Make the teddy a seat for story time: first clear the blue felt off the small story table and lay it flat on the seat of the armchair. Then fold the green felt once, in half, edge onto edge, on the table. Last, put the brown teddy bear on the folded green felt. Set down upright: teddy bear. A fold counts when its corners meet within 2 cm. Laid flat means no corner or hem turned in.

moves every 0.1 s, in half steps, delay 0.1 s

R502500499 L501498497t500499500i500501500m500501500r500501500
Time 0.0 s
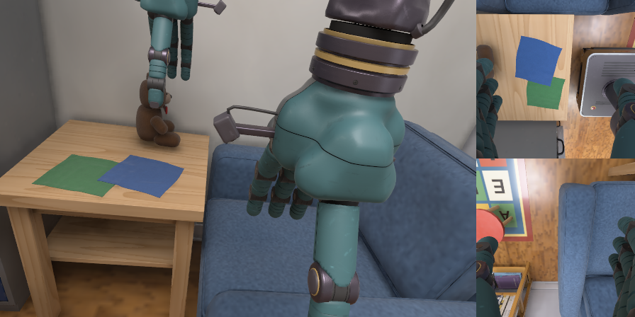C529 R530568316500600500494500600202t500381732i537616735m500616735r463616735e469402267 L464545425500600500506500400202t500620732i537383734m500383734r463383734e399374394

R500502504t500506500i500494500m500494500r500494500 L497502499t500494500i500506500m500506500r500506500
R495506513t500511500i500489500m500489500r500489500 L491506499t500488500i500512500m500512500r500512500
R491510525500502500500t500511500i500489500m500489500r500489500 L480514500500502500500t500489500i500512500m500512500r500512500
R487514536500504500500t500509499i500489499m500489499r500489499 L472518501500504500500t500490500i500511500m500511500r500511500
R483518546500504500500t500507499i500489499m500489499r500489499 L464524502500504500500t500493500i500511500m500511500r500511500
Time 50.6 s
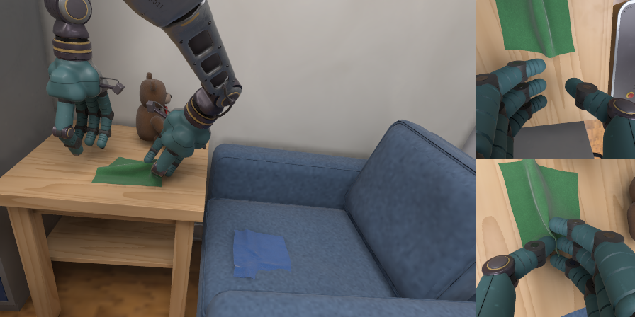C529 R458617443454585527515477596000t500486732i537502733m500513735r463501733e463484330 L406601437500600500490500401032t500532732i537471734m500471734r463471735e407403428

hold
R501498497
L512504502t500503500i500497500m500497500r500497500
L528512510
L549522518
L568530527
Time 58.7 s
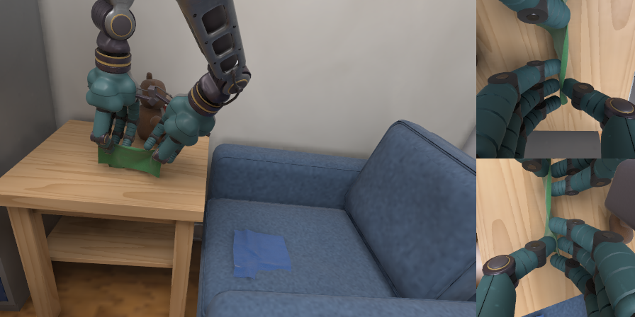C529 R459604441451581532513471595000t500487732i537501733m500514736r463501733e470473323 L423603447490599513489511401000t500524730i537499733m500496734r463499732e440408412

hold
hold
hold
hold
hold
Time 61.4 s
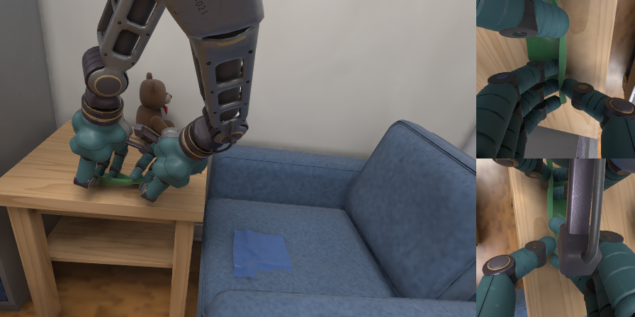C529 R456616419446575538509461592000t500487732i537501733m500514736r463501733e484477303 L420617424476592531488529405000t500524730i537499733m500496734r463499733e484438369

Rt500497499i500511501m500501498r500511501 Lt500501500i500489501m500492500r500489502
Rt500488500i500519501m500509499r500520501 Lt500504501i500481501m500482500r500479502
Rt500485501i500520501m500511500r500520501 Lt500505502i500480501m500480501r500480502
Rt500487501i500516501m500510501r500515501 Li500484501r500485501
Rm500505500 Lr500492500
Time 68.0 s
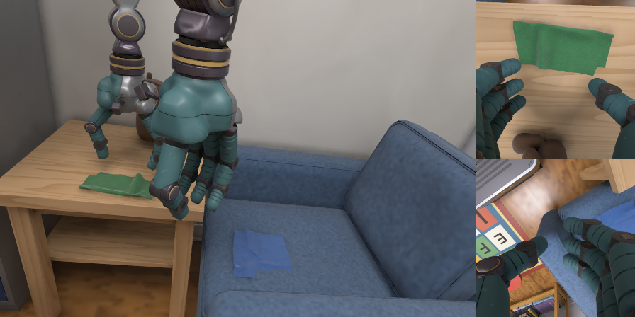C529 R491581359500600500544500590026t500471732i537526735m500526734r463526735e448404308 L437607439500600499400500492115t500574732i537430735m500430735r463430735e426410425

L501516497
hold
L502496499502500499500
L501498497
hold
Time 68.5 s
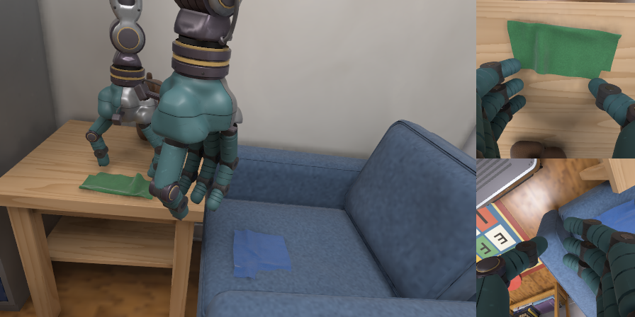C529 R491581359500600500544500590026t500471732i537526735m500526734r463526735e448404308 L438612439500600500400500492115t500574732i537430735m500430735r463430735e430415426

hold
hold
L501510497
L501522497
L501524497
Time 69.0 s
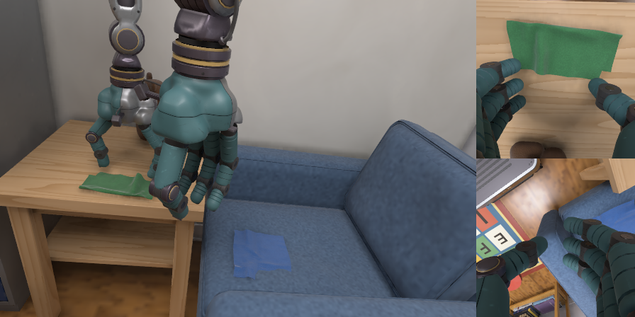C529 R491581359500600500544500590026t500471732i537526735m500526734r463526735e448404308 L437614439500600500400500492115t500574732i537430735m500430735r463430735e431416426

L502518499
L502512499
L501512497
L501514497
L501512497
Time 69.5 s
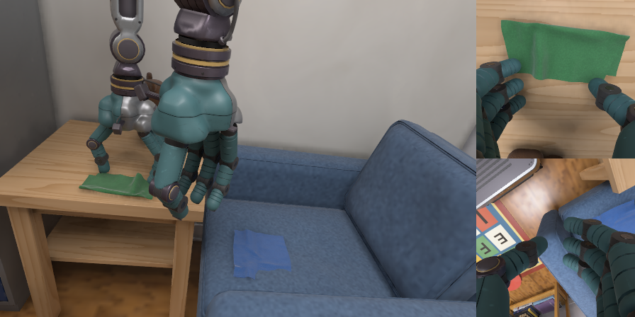C529 R491581359500600500544500590026t500471732i537526735m500526734r463526735e448404308 L438619439500600500400500492115t500574732i537430735m500430735r463430735e434421428

L501506497
hold
L501502497
Li500499500
hold
L501504497500500500500
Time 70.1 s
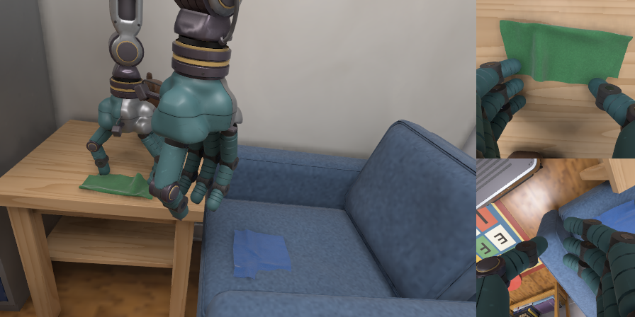C529 R491581359500600500544500590026t500471732i537526735m500526734r463526735e448404308 L438620439501600500400501492115t500574732i537430734m500430735r463430735e434422429

L501506497t500501500i500497501m500498500r500498500
L500506496502498499500
L498506494502494499500t500503500i500496501m500497500r500498500
L497506493t500504500i500495501r500498500
L494506492500494500500t500504500i500495500m500498500r500498500
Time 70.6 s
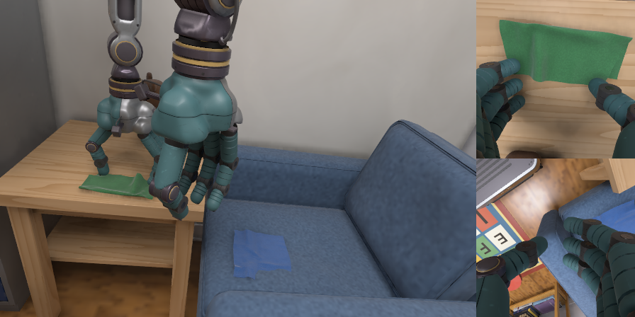C529 R491581359500600500544500590026t500471732i537526735m500526734r463526735e448404308 L437620439501600500400501490118t500574732i537428735m500428735r463428735e434422429

L494506492500492500500t500506500i500493500m500497500r500497500
L496506491m500498500
L499504494503496501500t500505501
hold
hold
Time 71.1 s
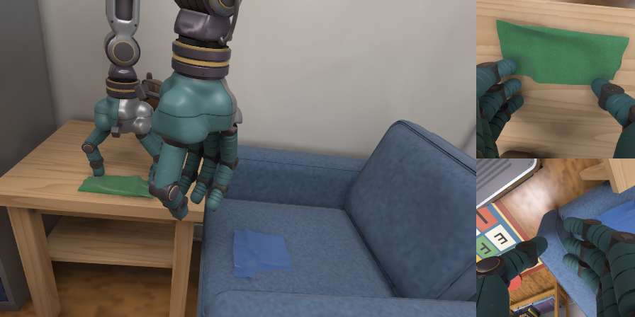C529 R491581359500600500544500590026t500471732i537526735m500526734r463526735e448404308 L436620437501600500401501486126t500580732i537424734m500425735r463425735e434422429

L501506497500500500500
hold
Lt500499500
Lt500501500i500497501m500498500r500498500
L498504496502498499500
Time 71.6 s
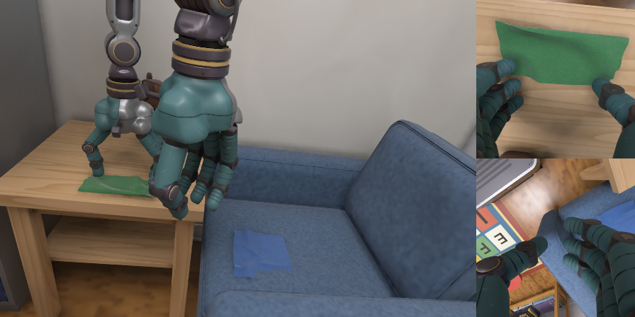C529 R491581359500600500544500590026t500471732i537526735m500526734r463526735e448404308 L436620437501600499401501486126t500580732i537423734m500425735r463425735e434422429

Lt500503500i500496501m500496500r500496500
L498506494502496499500i500496500r500497500
L498506494r500498500
hold
hold
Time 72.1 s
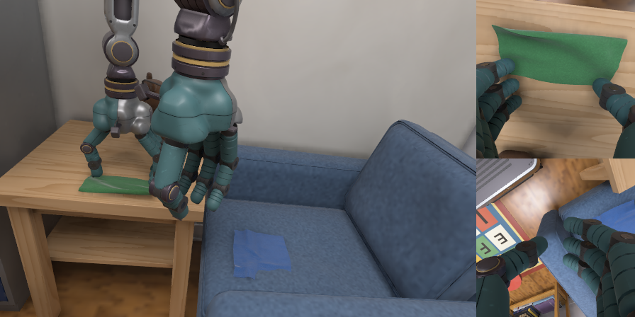C529 R491581359500600500544500590026t500471732i537526735m500526734r463526735e448404308 L435620437501600500401501484131t500581732i537420735m500422735r463422735e434422428

Li500499500
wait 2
Li500499500
Li500501500
hold
L499504498
L498498496
L498492496
L499486498t500501499i500501500
L501478502t500499500
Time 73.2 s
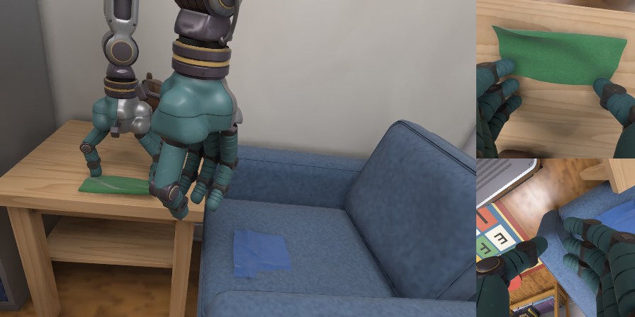C529 R491581359500600500544500590026t500471732i537526735m500526734r463526735e448404308 L435619437501600500401501484132t500582732i537421734m500422735r463422735e434421428

L501470506
L501462513
L503458516
L503458516
L501464513
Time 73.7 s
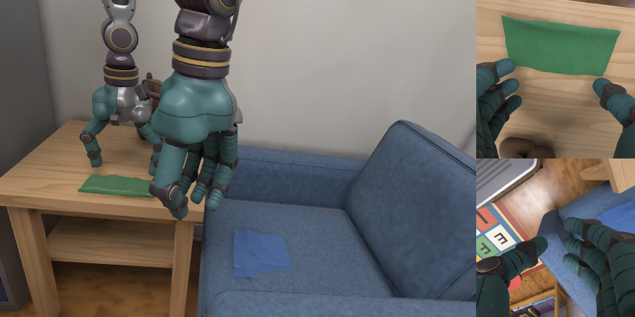C529 R491581359500600500544500590026t500471732i537526735m500526734r463526735e448404308 L435611440501600501401502484132t500582732i537421734m500422735r463422735e428414427

L501472508
L499486503
L503494501
hold
hold
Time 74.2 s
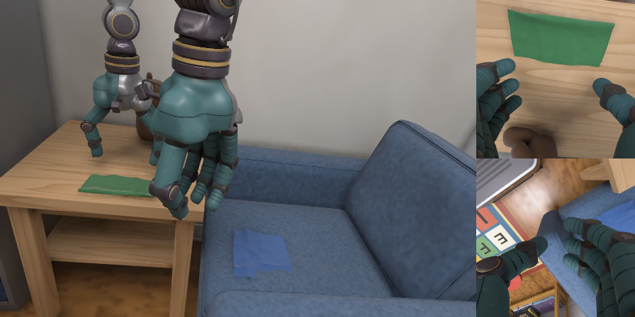C529 R491581359500600500544500590026t500471732i537526735m500526734r463526735e448404308 L435606442501600500401501484132t500582732i537421734m500422735r463422735e422409426

hold
hold
L500500496
hold
L501500497
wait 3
L503482501501496502500t500506500i500495500m500494500r500494500
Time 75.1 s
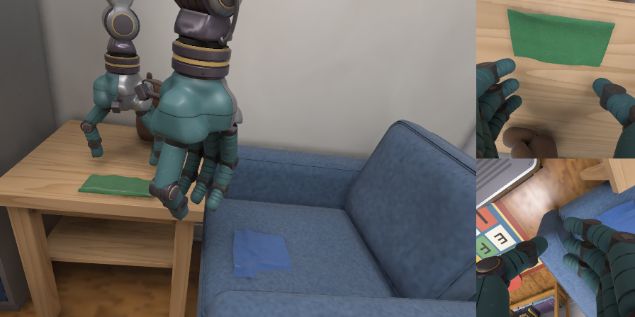C529 R491581359500600500544500590026t500471732i537526735m500526734r463526735e448404308 L435606442501600500401501484132t500582732i537421734m500422735r463422735e422409427

L503462507501492502500t500509500i500491500m500491500r500490500
L504438514501490502500
L504422520503488501500
L506408524503484501500
L508402525501482502500
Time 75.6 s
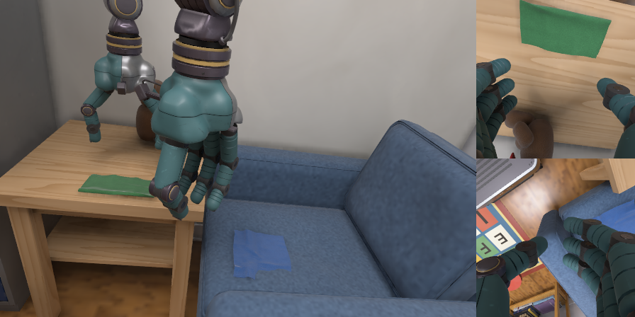C529 R491581359500600500544500590026t500471732i537526735m500526734r463526735e448404308 L435592446501600502403501475148t500589732i537413735m500413735r463412735e415400422

L507400527502482504500
L507402532502482504500e440456471
L507408543503482503500
L509414557504480505500
L510428570504480505500
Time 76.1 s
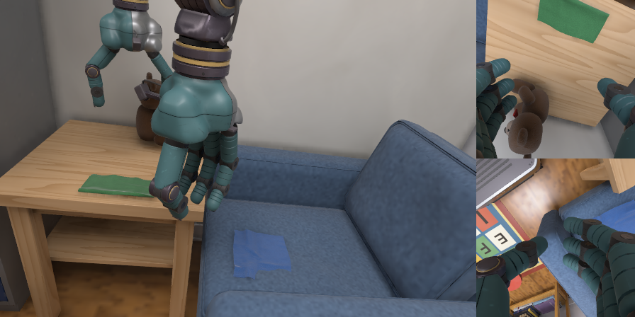C529 R491581359500600500544500590026t500471732i537526735m500526734r463526735e448404308 L436567455499600505409501459149t500590732i537412734m500413735r463412735e400385411

L511442582506478504500
L510462594507480506500
L510476600507482506500
L511492602509482505500
L508498601509484505500
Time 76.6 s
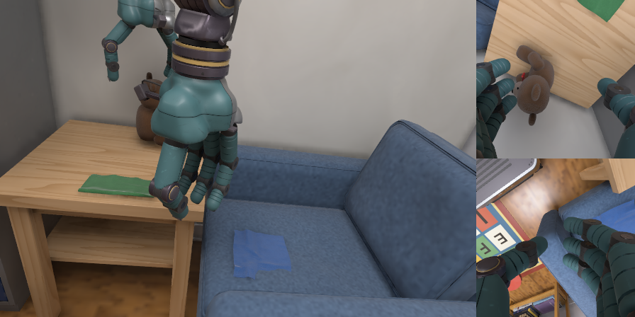C529 R491581359500600500544500590026t500471732i537526735m500526734r463526735e448404308 L438556479493599508418499443149t500590732i537412734m500413735r463412735e399384411

L508502590511486504500
L507500577510488502500
L506500554508492503500
L504500535507496501500
L504500515
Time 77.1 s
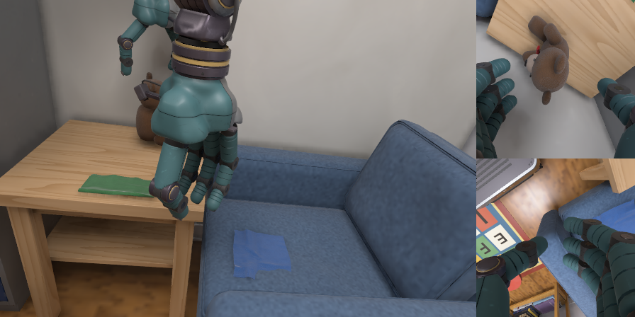C529 R491581359500600500544500590026t500471732i537526735m500526734r463526735e448404308 L439556499489599511425498434149t500590732i537412734m500413735r463412735e406393418

hold
L502498499
hold
hold
hold
hold
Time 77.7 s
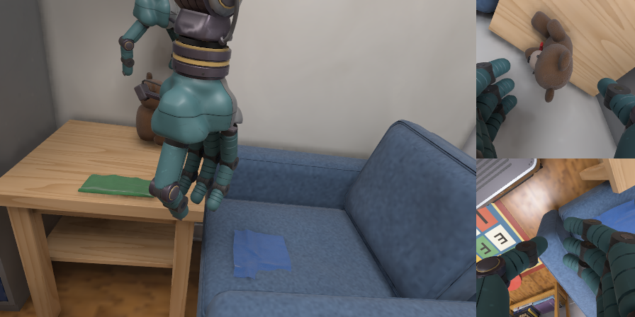C529 R491581359500600500544500590026t500471732i537526735m500526734r463526735e448404308 L439556500489599513425500434149t500590732i537412734m500413735r463412735e407393419

L504496498
hold
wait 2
L504516500500498500500
L506532504
L505550507501496502500
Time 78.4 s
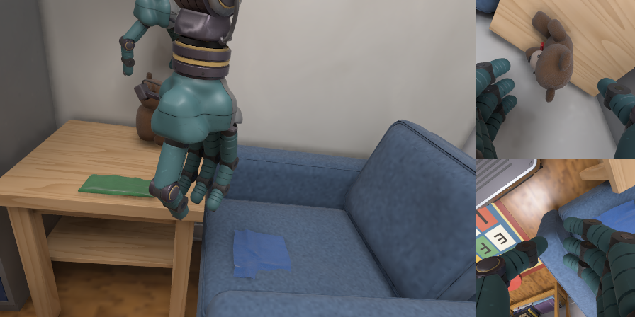C529 R491581359500600500544500590026t500471732i537526735m500526734r463526735e448404308 L439557501489599513425500434149t500590732i537412734m500413735r463412735e408394419

L503554507
L500556504
L498552505502498499500
L495548504
L497548503
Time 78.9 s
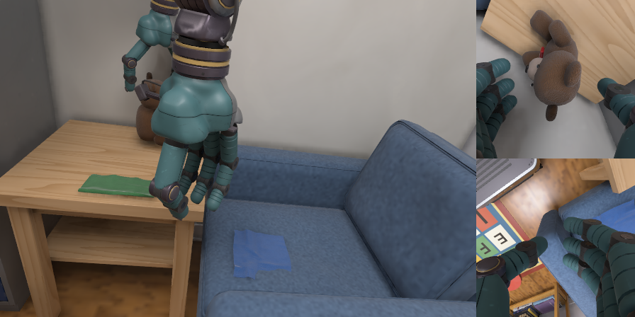C529 R491581359500600500544500590026t500471732i537526735m500526734r463526735e448404308 L439571503488598512427499432149t500590732i537412734m500413735r463412735e414403425

L496540502
L498530501
hold
L501502497
hold
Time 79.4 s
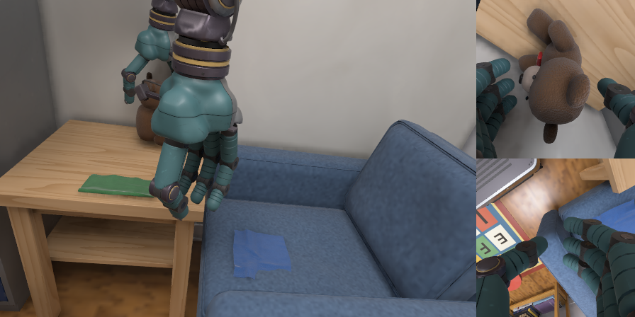C529 R491581359500600500544500590026t500471732i537526735m500526734r463526735e448404308 L438581504488598512427500432149t500590732i537412734m500413735r463412735e417409429

hold
Lt500494500i500503500m500502500r500503500
Lt500492500i500505500m500504500r500505500
Lt500493500i500505500
Lt500498500i500505500m500504500r500505500
Li500505500m500504500r500505500
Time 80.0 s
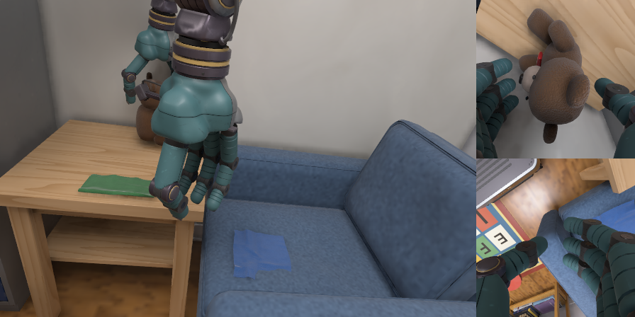C529 R491581359500600500544500590026t500471732i537526735m500526734r463526735e448404308 L438581504488598513427500432139t500583732i537417734m500416735r463416735e417408429

Li500505500m500504500r500505500
Lt500498500i500505500m500505500r500505500
Lt500497500i500505500m500505500r500505500
Lt500496500i500505500m500505500r500505500
Lt500496500i500505500m500505500r500505500
Lt500496500i500505500m500505500r500505500
Lt500496500i500505500m500505500r500505500
Lt500496500i500505500m500505500r500505500
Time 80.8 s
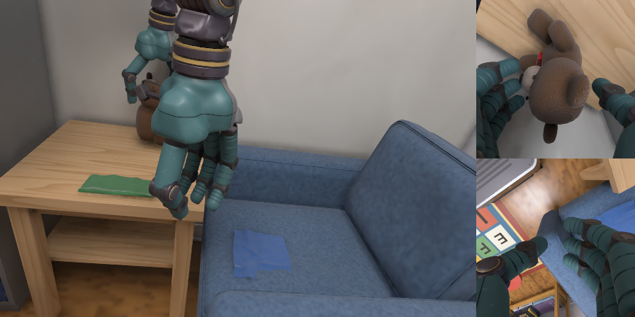C529 R491581359500600500544500590026t500471732i537526735m500526734r463526735e448404308 L438581504488598513427500432124t500580732i537428734m500427735r463428734e417408429

Lt500496500i500505500m500505500r500505500
Lt500496500i500505500m500505500r500505500
Lt500496500i500505500m500499500r500505500
Lt500495500i500505500r500505500
Lt500495500i500505500m500498500r500505500
Lt500495500i500505500r500505500
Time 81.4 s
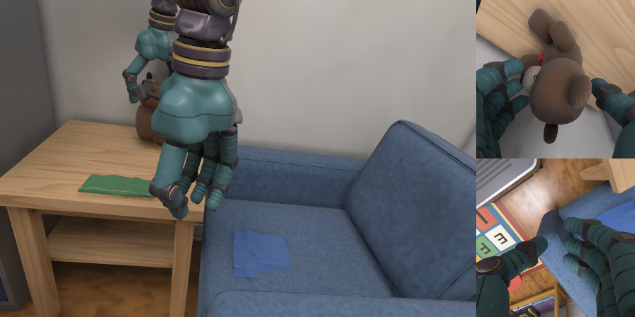C529 R491581359500600500544500590026t500471732i537526735m500526734r463526735e448404308 L438581504488598513427500432116t500574732i537436734m500430735r463436734e417408429

Lt500495500i500505500r500505500
Lt500495500i500505500r500505500
Lt500495500i500505500r500505500
Lt500495500i500505500r500505500
Lt500495500i500500501r500505500
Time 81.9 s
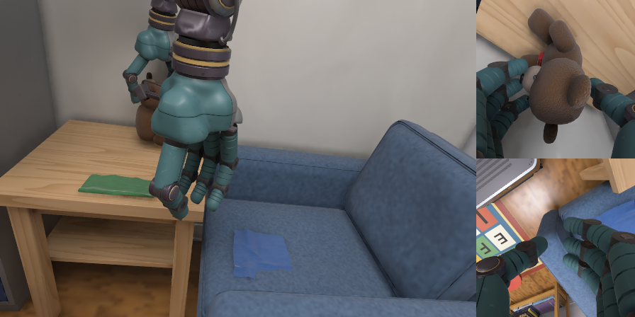C529 R491581359500600500544500590026t500471732i537526735m500526734r463526735e448404308 L438581504488598513427500432109t500567732i537442734m500429735r463443735e417408429

Lt500495500i500499500r500505500
Lt500499500r500505500
Lt500501500r500501500
Lt500496500i500503500m500502500r500501500
Lt500492499i500505499m500504500r500503499
Lt500489499i500506499m500505500r500505499
hold
Lt500490499i500506500m500505500r500506500
L502494499t500490499m500505500
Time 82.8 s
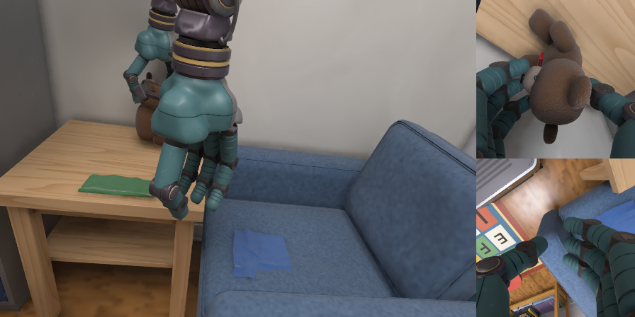C529 R491581359500600500544500590026t500471732i537526735m500526734r463526735e448404308 L438581504488598513427500432101t500561732i537445734m500432735r463448734e417408429

L502484499i500507499r500507499
L502472499e482498508
L504460498e480492504
L501456497
L503462497t500489498m500505499r500507499
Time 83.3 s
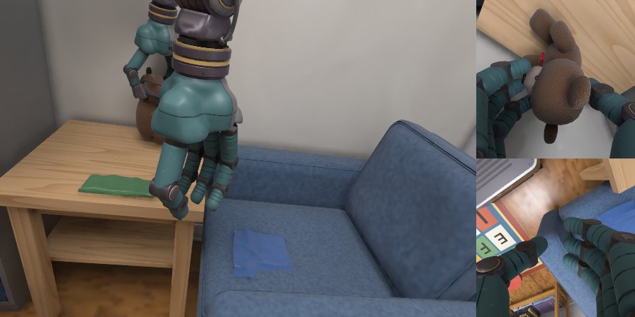C529 R491581359500600500544500590026t500471732i537526735m500526734r463526735e448404308 L438575504488598513427500432098t500560732i537447734m500434735r463450734e414406428

L503472497
L502484499
hold
hold
hold
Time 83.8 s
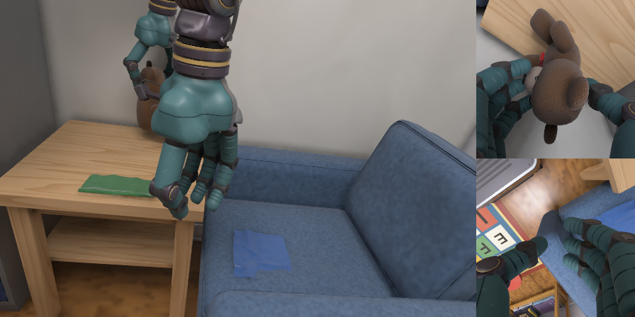C529 R491581359500600500544500590026t500471732i537526735m500526734r463526735e448404308 L438571504488598513427500432095t500558731i537448734m500435734r463450734e412402426

L502496480t500490499i500506500m500504500r500508499
L500496459
L498498435
L497498421
L497498412
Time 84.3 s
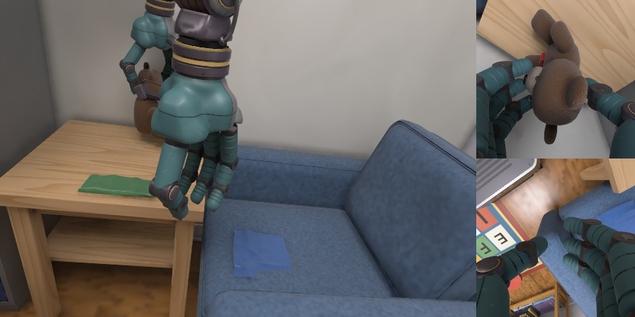C529 R491581359500600500544500590026t500471732i537526735m500526734r463526735e448404308 L438571495489598513427501432092t500557731i537449734m500436734r463451734e412399423

L497498408
L496498408t500491499i500506500m500505500r500508499
L496498410
L496498410
L496498410
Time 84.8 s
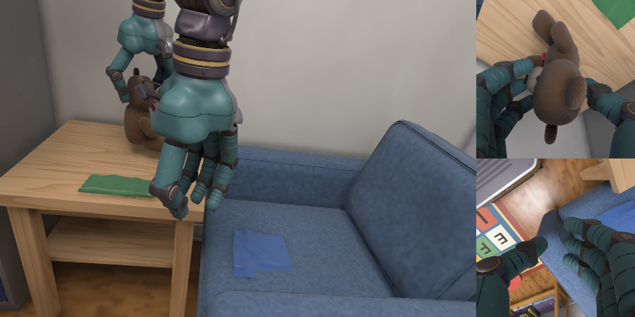C529 R491581359500600500544500590026t500471732i537526735m500526734r463526735e448404308 L436571472489598514427502432089t500556731i537451735m500438735r463453734e413390413

L496498410
L496498408t500490499i500505499r500508499
L496500408
L496500410
L496500410e506492482
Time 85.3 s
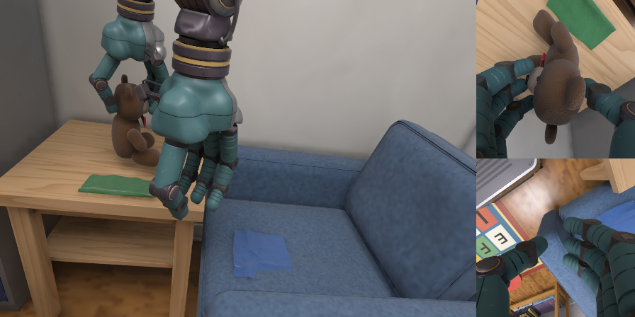C529 R491581359500600500544500590026t500471732i537526735m500526734r463526735e448404308 L435572449489598514427502432087t500554732i537452735m500439735r463454735e415384403

L496498408
L495498413t500490498i500506499m500504499r500509498
L497498421
L498500440
L500500459
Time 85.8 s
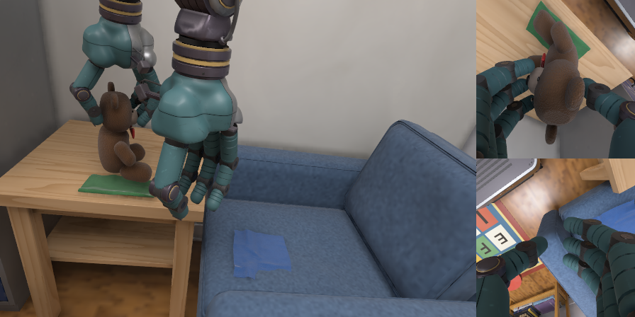C529 R491581359500600500544500590026t500471732i537526735m500526734r463526735e448404308 L434572428489598514427501432084t500553731i537453734m500441734r463455734e419380393

L499500477
hold
hold
hold
hold
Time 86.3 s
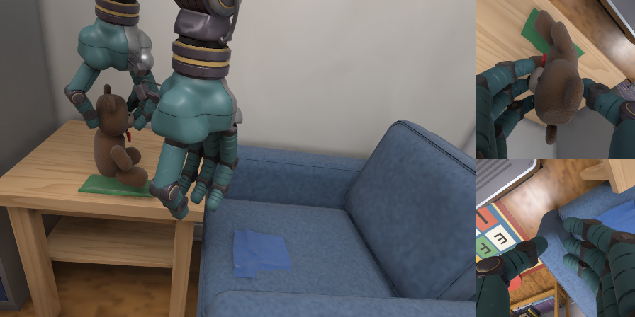C529 R491581359500600500544500590026t500471732i537526735m500526734r463526735e448404308 L434572424488598513427500432083t500552731i537454734m500441734r463455734e420380391

hold
L510510493
L515520489t500491499i500505499m500503500r500509499
L515524489
L509520492
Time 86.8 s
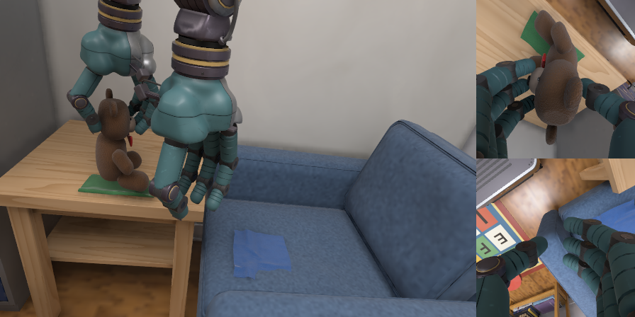C529 R491581359500600500544500590026t500471732i537526735m500526734r463526735e448404308 L435575423488598513427500432081t500552731i537455734m500442734r463456734e424382391

L502518495
L500516496
L501510497
hold
hold
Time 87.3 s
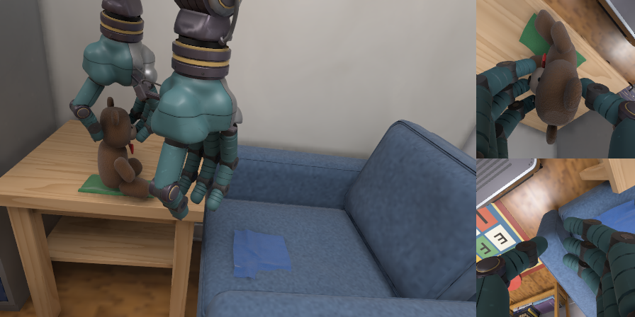C529 R491581359500600500544500590026t500471732i537526735m500526734r463526735e448404308 L436580423488598513427500432080t500551731i537455734m500443734r463457735e432386390

Lt500491498i500505499m500503500r500509498
hold
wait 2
L501502497t500493499i500503500m500501500r500507499
Lt500498500i500501500r500502500
Lt500501500i500499500m500499500r500499500
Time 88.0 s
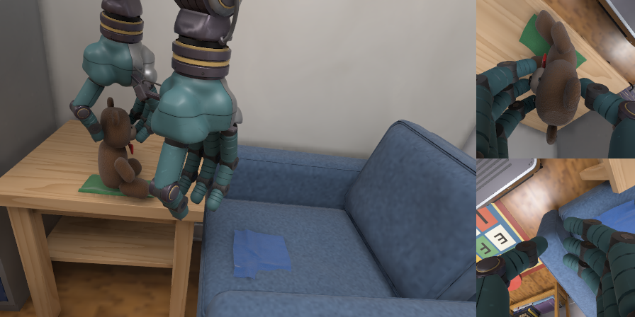C529 R491581359500600500544500590026t500471732i537526735m500526734r463526735e448404308 L436580422488598513427500432078t500550731i537456734m500444734r463458735e432386390

Lt500502500i500498500m500498500r500498500
Lt500502500i500497500m500497500r500498500
Lt500503500i500497500m500497500r500498500
Lt500506500i500493500m500494500r500493500
Lt500513500i500486500m500489500r500484500
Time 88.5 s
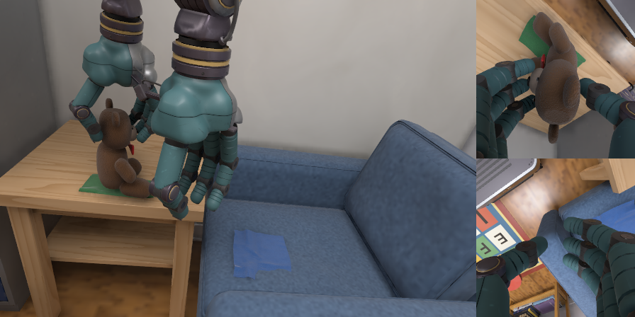C529 R491581359500600500544500590026t500471732i537526735m500526734r463526735e448404308 L436580423488598513427500432084t500554731i537453734m500441734r463455735e432386390

Lt500518500i500481500m500485500r500480499
Lt500519500i500480500m500482500r500479499
Lt500518500i500480500m500481500r500480500
Lt500518500i500481500m500481500r500481500
Lt500516500i500483500m500484500r500483500
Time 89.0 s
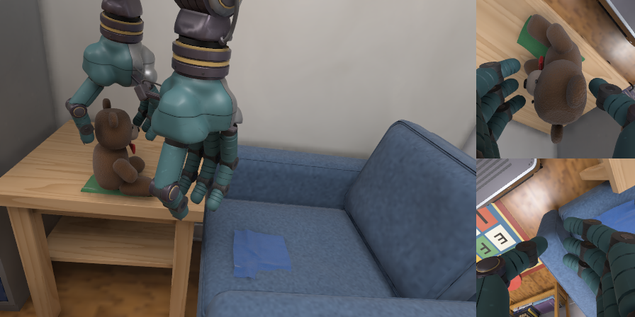C529 R491581359500600500544500590026t500471732i537526735m500526734r463526735e448404308 L436580423488598513427500432131t500577732i537426735m500418734r463426735e432386390

Lm500491500
Lm500498500
Lm500502500
Lm500504500
Lm500505500
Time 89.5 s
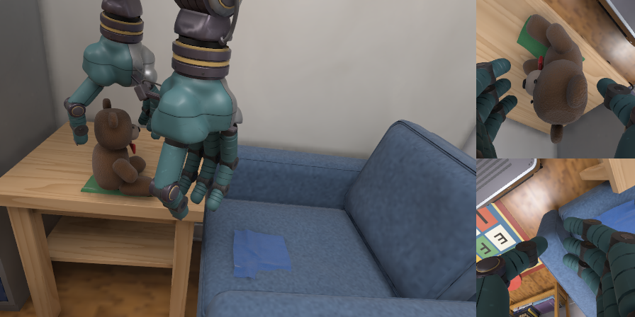C529 R491581359500600500544500590026t500471732i537526735m500526734r463526735e448404308 L436580423488598513427500432153t500589732i537413735m500407734r463413734e432386390

hold
hold
L503480497
L504460494m500501500
L506442493
Re490506517 L506436493
